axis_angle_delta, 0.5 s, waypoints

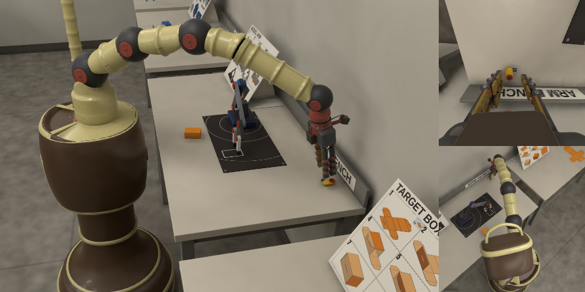R 782 -408 77, 23 7 -97, -12 99 4, 46. Base. Camera 194 -1495 901, 17 83 -53, 98 -20 0

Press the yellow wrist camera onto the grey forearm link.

position: 1.5 -0.9 -0.5; rotation: -0.58 0.30 -0.76 4.8; gripper: 4.6
base: 0.0 0.1 0.0
